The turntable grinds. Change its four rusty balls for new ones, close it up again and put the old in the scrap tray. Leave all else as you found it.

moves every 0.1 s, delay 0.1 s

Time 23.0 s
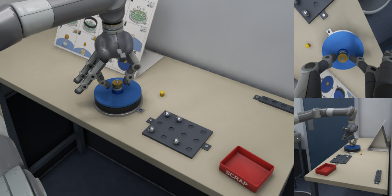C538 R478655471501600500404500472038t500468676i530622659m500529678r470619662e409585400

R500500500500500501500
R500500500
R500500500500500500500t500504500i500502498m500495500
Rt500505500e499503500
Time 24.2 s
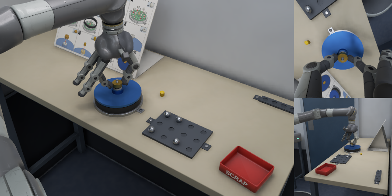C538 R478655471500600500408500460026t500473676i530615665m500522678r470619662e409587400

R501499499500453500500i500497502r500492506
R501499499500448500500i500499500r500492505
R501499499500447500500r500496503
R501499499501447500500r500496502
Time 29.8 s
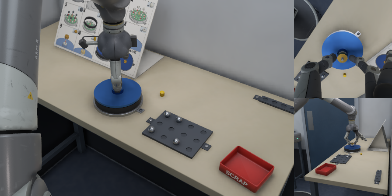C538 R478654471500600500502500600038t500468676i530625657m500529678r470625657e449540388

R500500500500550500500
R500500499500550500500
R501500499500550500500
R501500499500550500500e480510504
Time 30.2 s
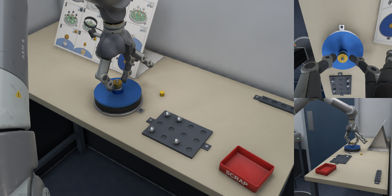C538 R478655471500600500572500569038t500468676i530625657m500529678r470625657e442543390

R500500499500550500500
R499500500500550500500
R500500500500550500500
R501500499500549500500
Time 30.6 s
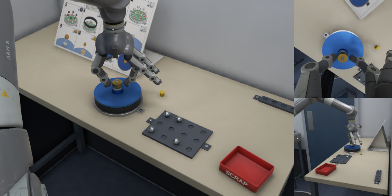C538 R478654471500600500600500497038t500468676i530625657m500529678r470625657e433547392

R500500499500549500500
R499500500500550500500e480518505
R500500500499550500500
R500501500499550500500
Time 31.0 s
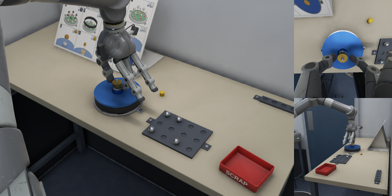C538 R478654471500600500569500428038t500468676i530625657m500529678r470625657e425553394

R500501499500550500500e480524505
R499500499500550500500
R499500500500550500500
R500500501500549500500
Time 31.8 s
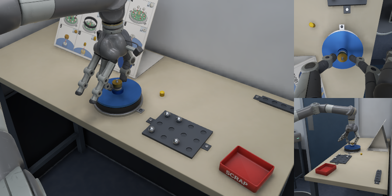C538 R478654471500600500428500430038t500468676i530625657m500529678r470625657e412574398

R501500500500536500500
R500500500500522500500e496517502
R500500500500510500500
R500500500500503500500
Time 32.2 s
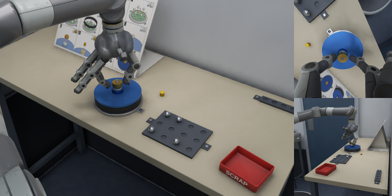C538 R478654471500600500404500471038t500468676i530625657m500529678r470625657e410583399

hold
hold
R501501500500499500500t500504500m500496500e500505501
Rt500505500m500495500e499509501
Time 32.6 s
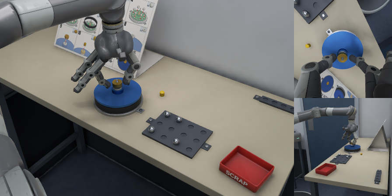C538 R478654471500600500404500472038t500469676i530625657m500529678r470625657e410583399

R500500500500499500500t500505500m500495500e499508501
Rt500505500m500495500e499507501
R500500500500498500500t500499500m500495500
R500500500500495500500t500503499m500497499
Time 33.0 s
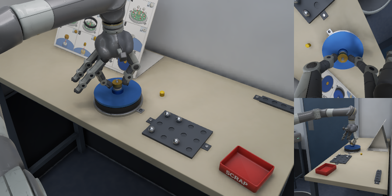C538 R478655471500600500404500471029t500472676i530625657m500524678r470625657e409587400

R500499500500490500500t500508497i500495504m500489496r500496503
R500499500500483500500t500514496i500493506m500481493r500493506e502486498
R500499499500467500500t500516495i500492506m500479492r500493506
R500499499500453500500i500492506m500479492r500492506
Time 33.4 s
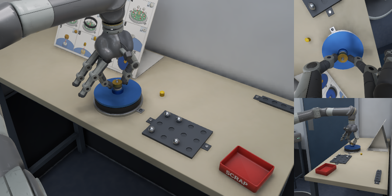C538 R478655471500600500413500450026t500474676i530620661m500522678r470620661e410584399

R501499499500448500500i500492506r500492506
R501499499500447500500i500492505r500492506
R501499499500447500500i500492505r500492505
R501499499500447500500i500492505r500492505e510477496
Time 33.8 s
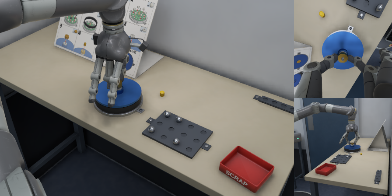C538 R478655471500600500476500403025t500474676i530609668m500522678r470611668e413572398

R501499500500447500500i500492505r500493504
R501499500500447500500i500492505r500492504
R501499500500447500500i500492504m500479492
R501499500501446500500r500494503e515480495
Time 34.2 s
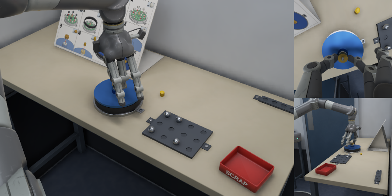C538 R478655471500600500556500417025t500474676i530600674m500522678r470601673e419562396

R501499500501447500500r500494502
R501499500500447500500i500498501
R501499500500447500500
R501499501500447500500
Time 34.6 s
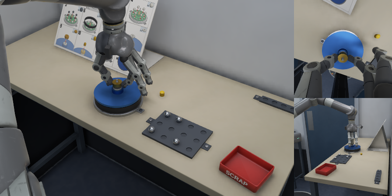C538 R478654471500600500599500486025t500474676i530596676m500522678r470594676e426553393

R501500501500447500500e517488497
R501500501500447500500
R500499501500447500500
R500500501500447501500
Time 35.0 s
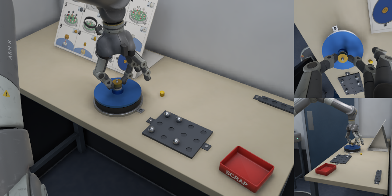C538 R478654471500600500578500563025t500474676i530595676m500522678r470594676e434546392

R500500501500447501500
R500500501500447500500e516493497
R500500500500447500500
R499500500500447500500
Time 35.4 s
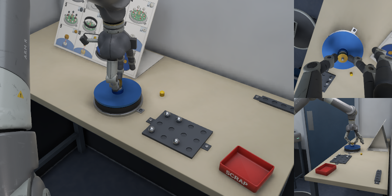C538 R478654471500600500506500600025t500474676i530595676m500522678r470594676e443542390

R499500500500447500500
R499500500500447500500e516496497
R499500500500447500500
R500500500500447500500
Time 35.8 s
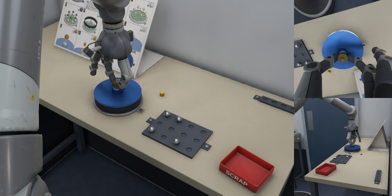C538 R478654471500600500430500572025t500474676i530595676m500522678r470594676e451539388

R500500499500447500500
R500500499499447500500e514498498
R500500499499447500500
R500500499500447500500
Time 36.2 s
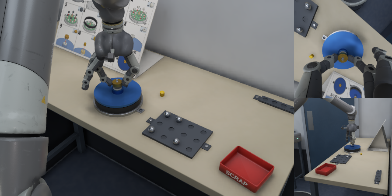C538 R478654471500600500400500497025t500474676i530595676m500522678r470594676e458538387

R500500499500447501500
R500500499500449500500
R500500499500462500500
R500500499500477500500
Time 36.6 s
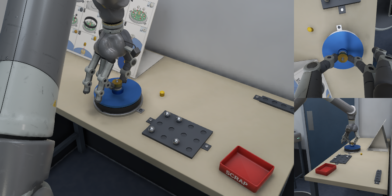C538 R478654471500600500431500427025t500474676i530595676m500522678r470594676e466537385

R500500499500489500500
hold
hold
Rt500511496m500484494
R500500499500501500500t500504499m500494499e505501499
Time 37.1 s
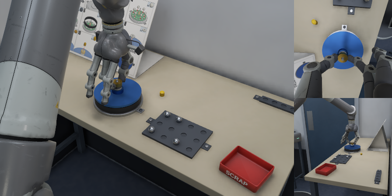C538 R478654471500600500443500418025t500474676i530595676m500522678r470594676e468537385

R500500499500502500500t500499500m500501500e508501499
R500500500500504500500t500498500m500502500e505501500
R500500500500510500500t500497500m500503500
R500500500500518500500t500496500m500504500
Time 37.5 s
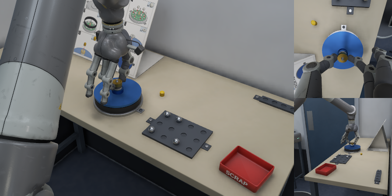C538 R478654471500600500440500420029t500472676i530595676m500524678r470594676e470537384

R500500500500532500500i500504498m500504500r500504498
R500500500500545500500t500499500i500508496r500509496
R500499501500550500500i500517491m500502500r500519490
R500499501500550500500i500516490r500517490
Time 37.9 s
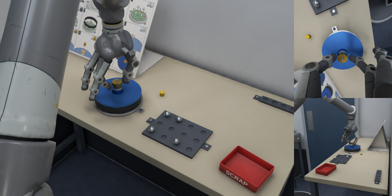C538 R478654471500600500410500456037t500468676i530598675m500528678r470598674e467537385

R500500501500551500500i500516489r500515490
R500500500500551500500i500512491r500512492e482501503
R500500500500551500500i500510492r500509494
R500500500500550500500r500506495
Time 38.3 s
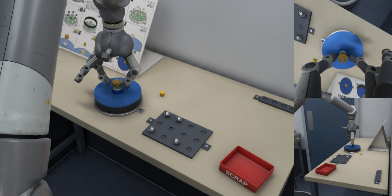C538 R478654471500600500406500534037t500468676i530619662m500529678r470618662e460538386

R501500501500550500500i500503497
R501499500500551500500r500503498
R500499500500550500500r500503497
R501500500500550500500r500503497e480505504
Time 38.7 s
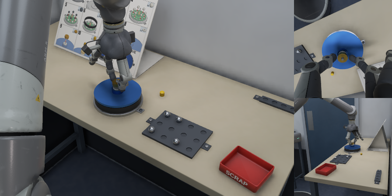C538 R478654471500600500458500591037t500468676i530624657m500529678r470622660e453539388

R501500500500551500500
R500500500500551500500
R501500499499550500500
R501500499499550500500
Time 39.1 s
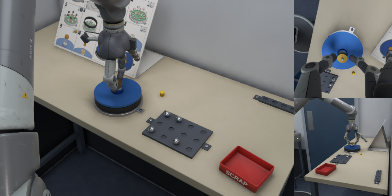C538 R478654471500600500535500594037t500468676i530624657m500529678r470624657e445541389

R500500500500550499500
R500500499500550499500
R500500499500551500500e480511504
R500500499500551500500
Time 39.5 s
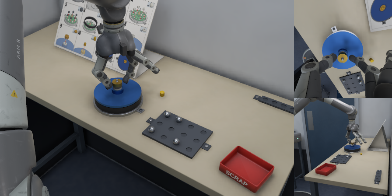C538 R479654471500600500591500541037t500468676i530624657m500529678r470624657e438544391

R500500499500550500500
R500500499500550500500
R500501500500551500500
R500501500500551499500e480517505
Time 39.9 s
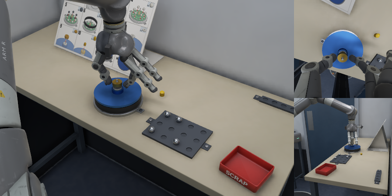C538 R479654471500600500593500464037t500469676i530624657m500529678r470624657e430549393

R500500500500550499500
R499500499500550500500
R500500499500550500500
R500500500500551500500e484522505
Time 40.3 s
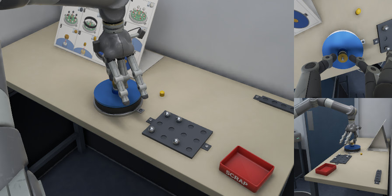C538 R478654471500600500540500408037t500469676i530624657m500529678r470624657e422557395

R499500500500551500500
R499501500500550500500
R500500500500550500500
R500500500500548500500e490525505
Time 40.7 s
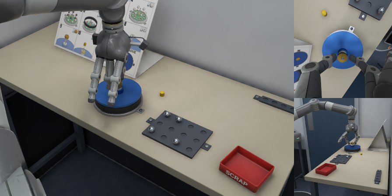C538 R478654471500600500463500407037t500469676i530624657m500529678r470624657e415566396

R500500500500536500500e491525505
R500499500500522500500
R500499500500510500500
hold
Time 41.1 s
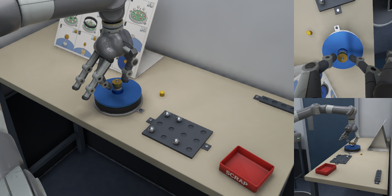C538 R478654471500600500418500442037t500469676i530624657m500529678r470624657e411576398

hold
hold
Rt500505500m500496500
Rm500495500
Rt500506500m500495500
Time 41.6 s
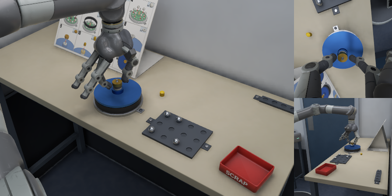C538 R478654471500600500417500444036t500469676i530624657m500528678r470624657e411576398

R500500500500499500500t500501500m500495500
R500500500500497500500m500495500
R500500500500496500500t500504499m500495499
R500500500500491500500t500511497i500494505m500488496r500494505
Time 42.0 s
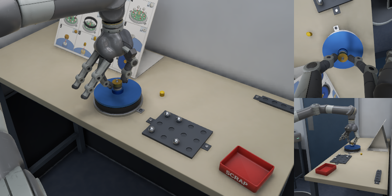C538 R478654471500600500419500442029t500472676i530624657m500524679r470624657e411576398

R500500499500482500500t500516495i500493506m500480492r500493506
R501499499500468500500t500516494i500492506m500479491r500492506
R501499499500455500500t500517494i500492506m500478491r500492506
R501499499500450500500i500492506r500492506e510479496
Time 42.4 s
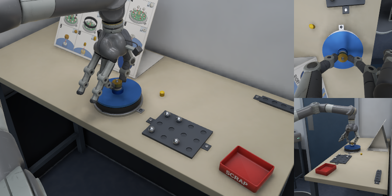C538 R478654471500600500439500421026t500474676i530618662m500522678r470618662e413571397

R501499499500450500500t500516495i500492505r500492505
R501499499500449500500i500492505r500492505
R501499499500449500500i500492505r500492505
R501499500500449500500i500492505r500492505
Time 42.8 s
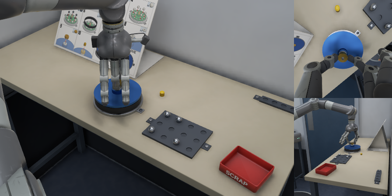C538 R478654471500600500513500401026t500474676i530608669m500522678r470608669e418562396

R501499500500449500500i500492504r500492505
R501499500500450500500i500492504r500493504e514484496
R501499500500450500500
R501500500500450500500
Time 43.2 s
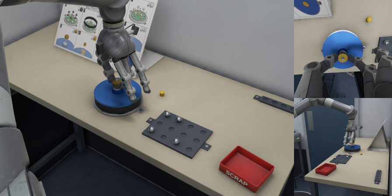C538 R478654471500600500580500440025t500474676i530598674m500522678r470599675e425553394

R501499500500449500500
R501499500500449500500
R501500501500450501500e517490496
R501500501500450501500
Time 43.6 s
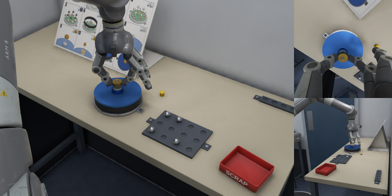C538 R478654471501600500599499515025t500474676i530596676m500522678r470597676e434546391

R500499501500449500500
R500500501500449500500
R500500501500450500500
R500499501500450501500
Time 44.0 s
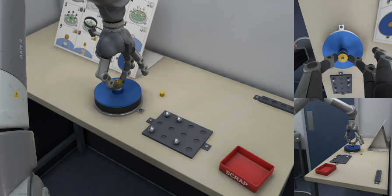C538 R478654471500600500559500581025t500474676i530596676m500522678r470597676e442542390

R500500500500449501500e515495497
R500500500500449500500
R499500500500450500500
R499500500500450500500
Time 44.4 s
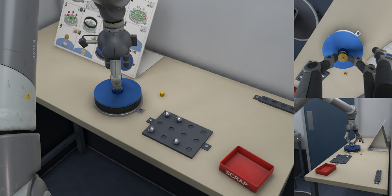C538 R478654471500600500484500599025t500474676i530596676m500522678r470597676e449540388

R499500500500449500500
R499500500500450500500
R500500499500450501500
R500500499500449501500e513499498
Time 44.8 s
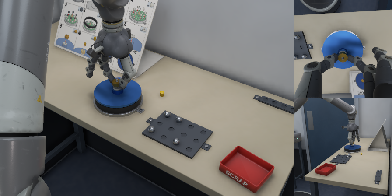C538 R478654471501600500419500559025t500474676i530596676m500522678r470597676e457538387

R500500499500449500500
R499500499500450500500
R500500499500450500500
R500500499500449500500
